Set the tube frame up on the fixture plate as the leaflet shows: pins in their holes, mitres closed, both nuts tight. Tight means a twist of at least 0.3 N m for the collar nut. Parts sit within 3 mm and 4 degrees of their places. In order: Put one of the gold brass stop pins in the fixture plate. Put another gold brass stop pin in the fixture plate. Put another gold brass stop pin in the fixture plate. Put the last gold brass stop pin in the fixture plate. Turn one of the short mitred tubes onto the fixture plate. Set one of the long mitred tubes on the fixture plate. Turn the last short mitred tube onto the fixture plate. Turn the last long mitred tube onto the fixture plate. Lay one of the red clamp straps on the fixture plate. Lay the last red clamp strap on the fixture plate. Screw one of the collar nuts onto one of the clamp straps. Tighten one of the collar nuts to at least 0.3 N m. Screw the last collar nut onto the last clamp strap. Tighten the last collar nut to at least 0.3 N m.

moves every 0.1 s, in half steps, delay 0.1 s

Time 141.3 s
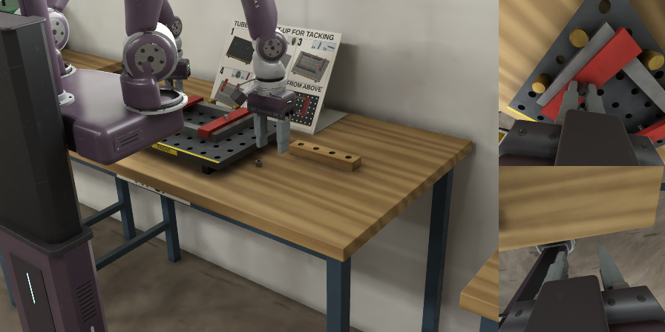C526 R505644569500600500577500436048e482522565 L435663698500600499597500477016e412548669

L502498504501610498500
L503498502501610498500
L503498502501610498500
L504498501501610498500
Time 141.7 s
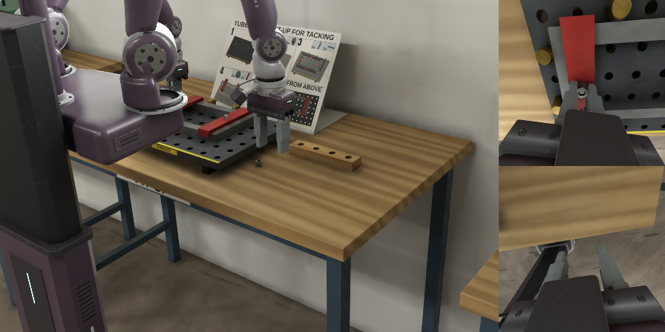C526 R505644569500600500577500436048e482522565 L435663699499600499551499414016e412548669

L504498501501610498500
L504498501501606498500
L500498497500478500500
L497498498
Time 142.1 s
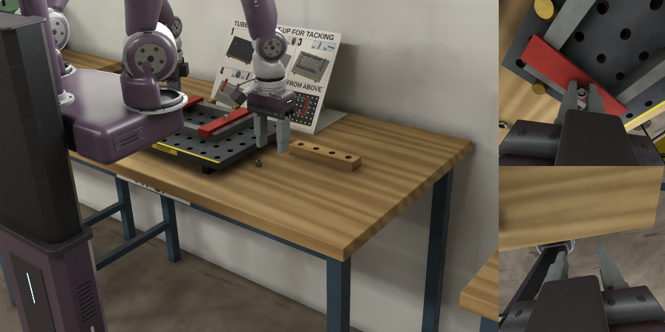C526 R505644569500600500577500436048e482522565 L435663699500600499476499403017e412548669

hold
hold
hold
L497498498500510500500
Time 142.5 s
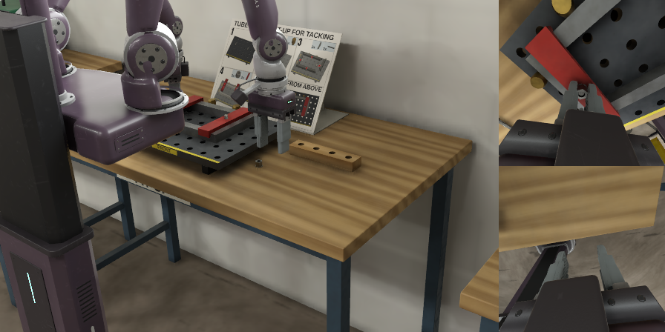C526 R505644569500600500577500436048e482521565 L435663699499600499504499400016e412548669

L497498498500518500500
L497498498500514500500
L497498498500508500500
hold
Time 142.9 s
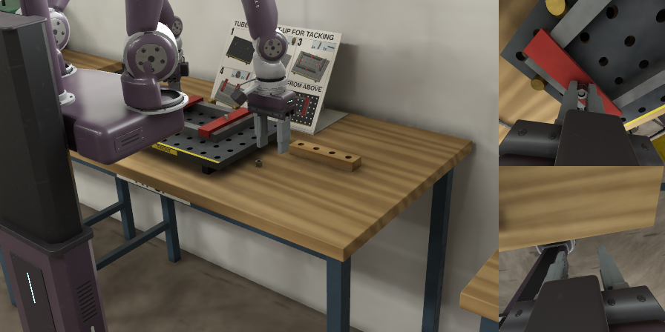C526 R505644569500600500577500436048e482521565 L435663699499600499498499400016e412548669

hold
L497498498500504500512
hold
hold
hold
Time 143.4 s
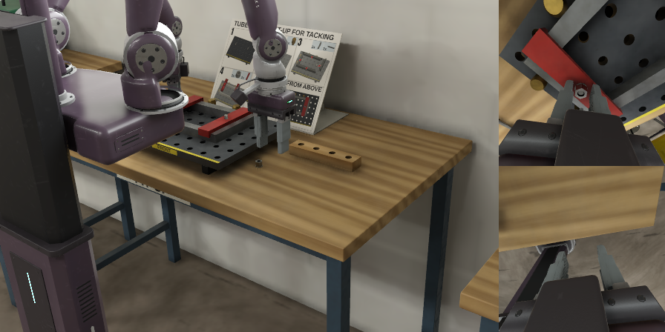C526 R505644569500600500577500436048e482521565 L435663699499600499496499400028e412548669

L499488502
L499470502
L510458487500490500500
L528456466500470500500
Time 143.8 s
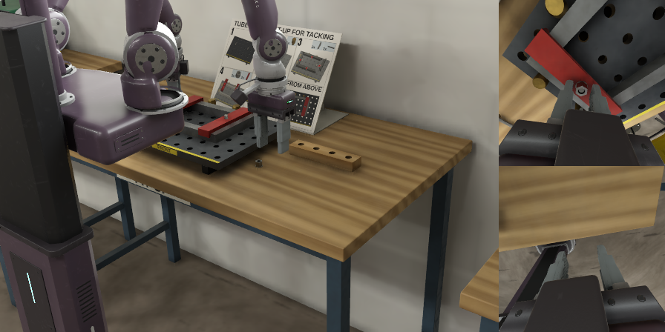C526 R505644569500600500577500436048e482522565 L435660699499600499496499400028e412546668

L549468441500454500511
L566486422500448500500
L576500412500448500500
L577504410500446497500
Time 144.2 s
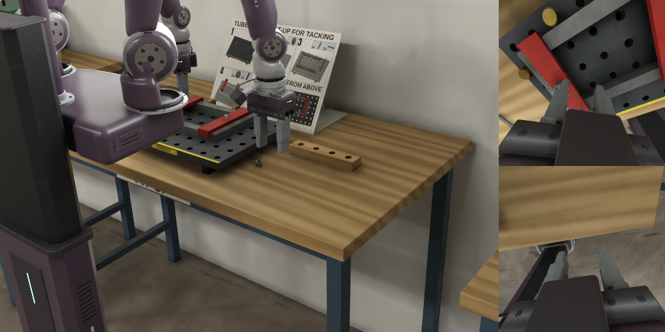C526 R505644569500600500577500436048e482522565 L444654688499600500524500403039e416541660

L578504409500446497500
L577502407498446499500
L577502407498446499500
L578504409500446497500
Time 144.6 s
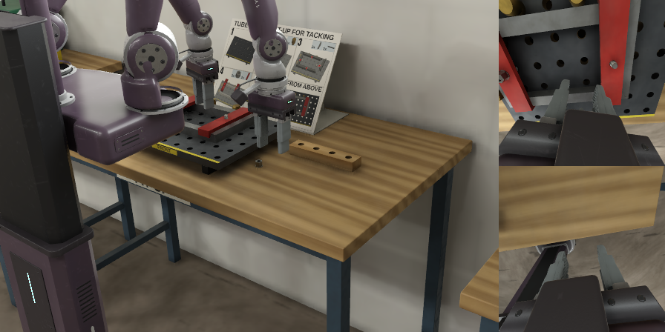C526 R505644569500600500577500436048e482521565 L461655669499600500559501420039e426542648

L575506409500446497500
L577504410498446496500
L577502410498446496500
L575504409500446497500
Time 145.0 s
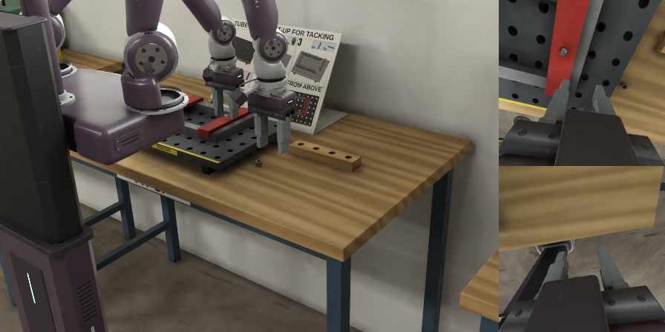C526 R505644569500600500577500436048e482521565 L477656650499600501586501449039e435546636

L572516414500444497500
L563534422498440496500
L543554445498446496500
L519570474500458497500
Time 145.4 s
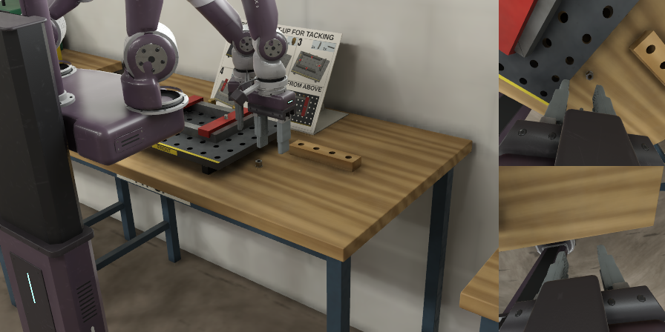C526 R505644569500600500577500436048e482521565 L492659633499600501599501488039e443555626

L504568495500472497500
L497556500
L497534500
L498514499
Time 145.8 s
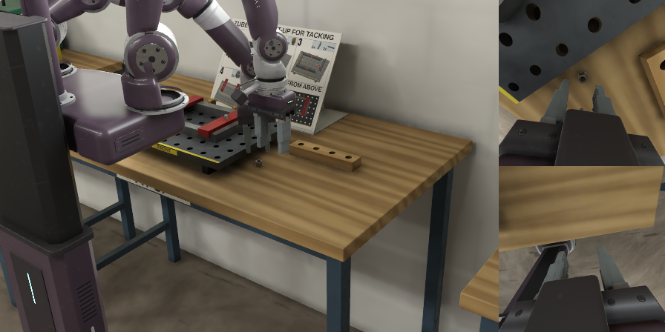C526 R505644569500600500577500436048e482521565 L495673629499600501600501510039e447567624

L498502499498500499500
hold
L497498500
L497506500500502500492
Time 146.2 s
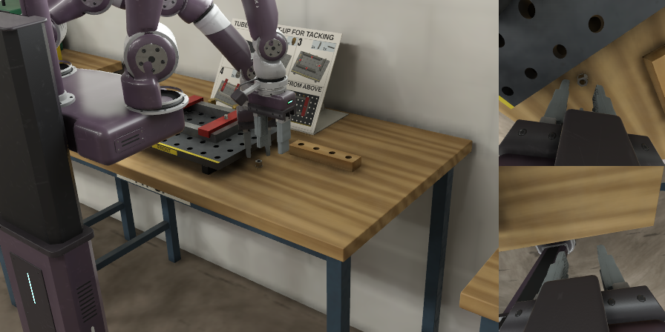C526 R505644569500600500577500436048e482521565 L496675629500600500600500510039e447569624

L497520500500504500500
L497528500500506500500
L499528502
L496522502
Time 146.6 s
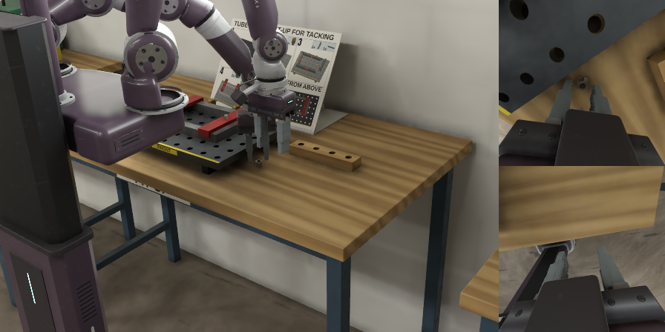C526 R505644569500600500577500436048e482521565 L496679629499600500600501507031e448572625

L497512500
L497504500
hold
L497498500501500498469
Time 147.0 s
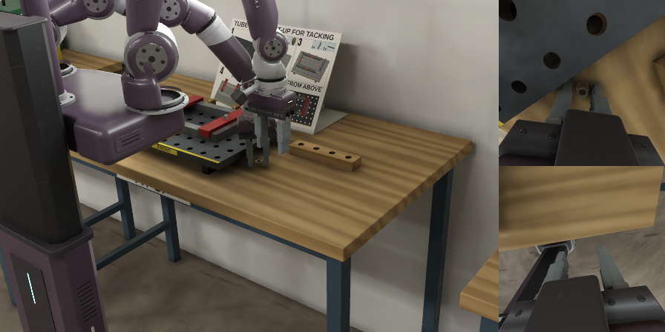C526 R505644569500600500577500436048e482521565 L496682630499600500600501507031e448575625

hold
hold
L498498499
hold
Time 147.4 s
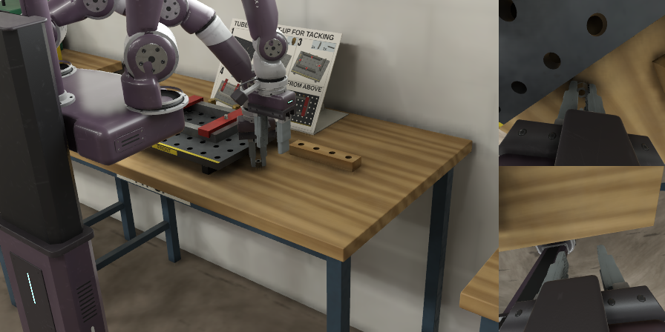C526 R505644569500600500577500436048e482521565 L496682630500600500600500507016e448575625

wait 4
L496498502
hold
hold
hold
L496474499
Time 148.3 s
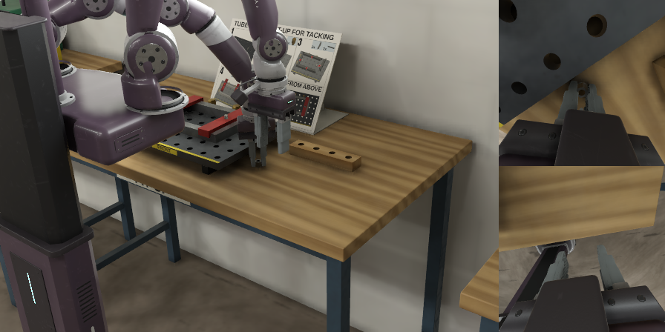C526 R505644569500600500577500436048e482521565 L495682630500600500600500507016e448575625

L497450500
L498426499
L497410500499496502500
L495400506499476502500
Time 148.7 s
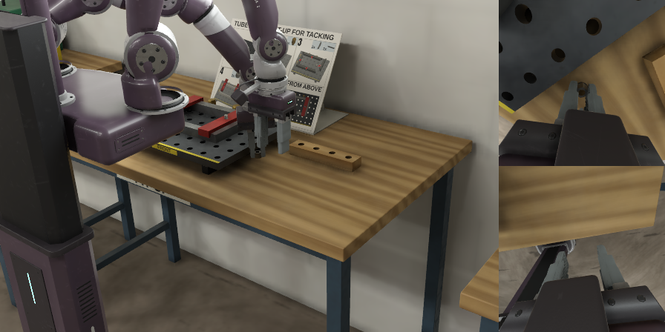C526 R505644569500600500577500436048e482521565 L495673630501600500600499507016e447567625

L488404519500454500500
L469436552500436500500
L447472585499428502500
L434494605499426502500
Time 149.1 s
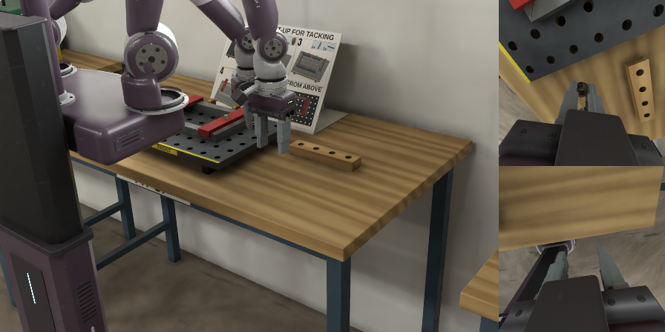C526 R505644569500600500577501436048e482521565 L492656635501600500594499535016e441552627

L432500611500428500500
L434502608502430501500
L438502596502434501500
L454508568502450501500
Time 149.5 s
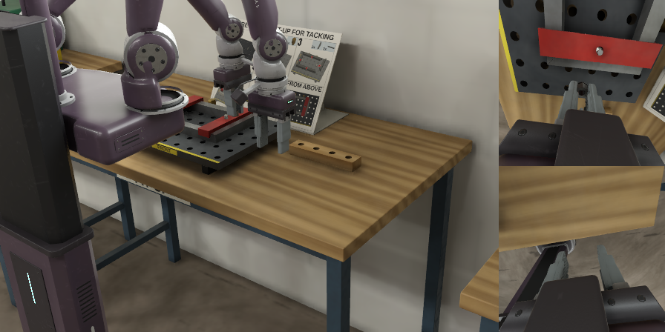C526 R505644569500600500577500436048e482521565 L479655657501600499564500577016e435548641

L473512540502468501500
L488508516
L494502505
L497500500501498498500
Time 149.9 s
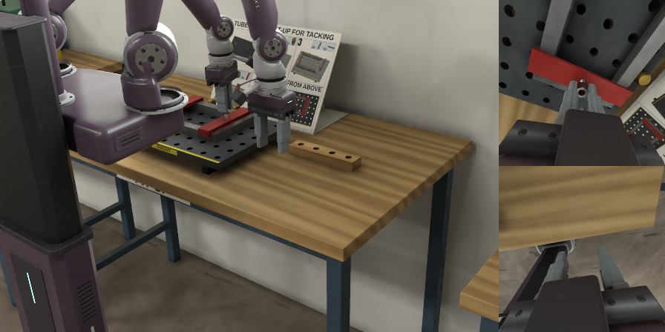C526 R505644569500600500577500436048e482522565 L473657667500600500542500591016e432549647

L497498500
L497498500500500500500
hold
hold
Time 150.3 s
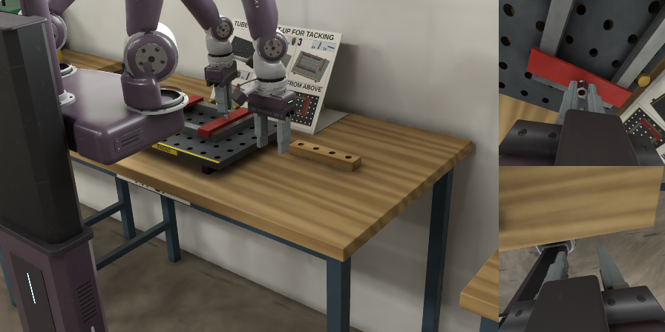C526 R505644569500600500577500436048e482521565 L473657667500600500541500591016e432549647

hold
L498502499
L497506500497500500500
L497508500
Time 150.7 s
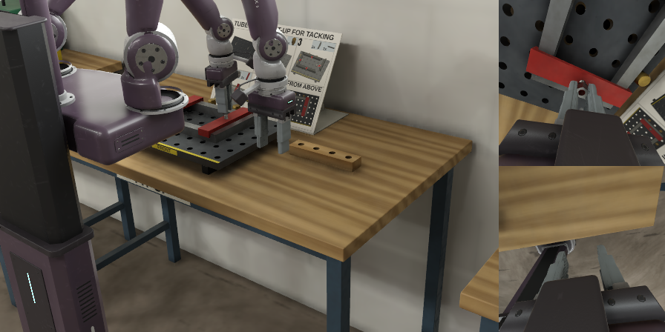C526 R505644569500600500577500436048e482521565 L473658667500600500541500591016e432549647

L497508500
L498508499
L498508499
L498514499
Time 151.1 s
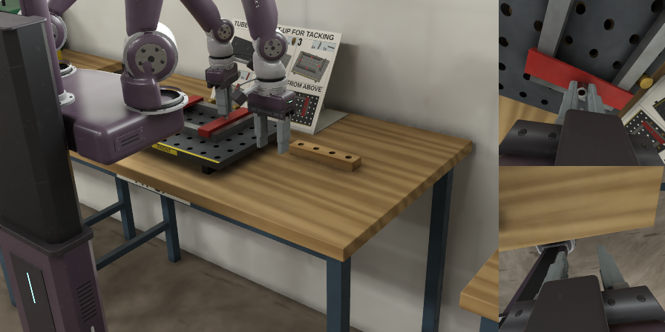C526 R505644569500600500577500436048e482521565 L473659667500600499541501591016e433550648

L498516499
L498518499
hold
hold
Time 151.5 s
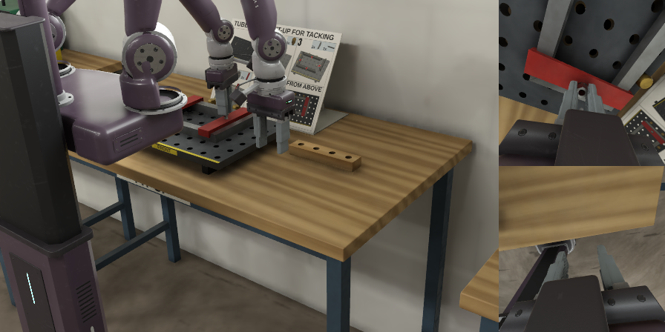C526 R505644568500600500577500436048e483522565 L473659667500600499541501591016e433551648

hold
hold
L501514498
hold
hold
L501516498
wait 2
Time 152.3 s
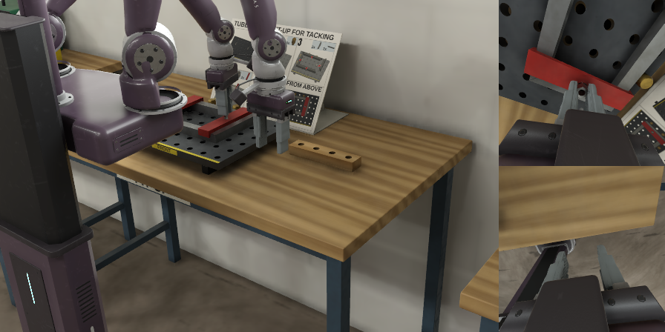C526 R505644569500600500577500436048e482522565 L473660667500600499541501591016e433551648

hold
L500512497
L498508499
L496506499
hold
L496504499
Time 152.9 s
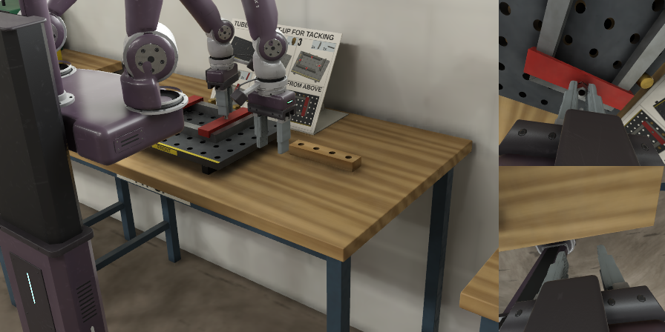C526 R505644569500600500577500436048e482522565 L474660667500600499541501591016e433551648

hold
L496500499
L496502499501500498500
L496504499500500497500
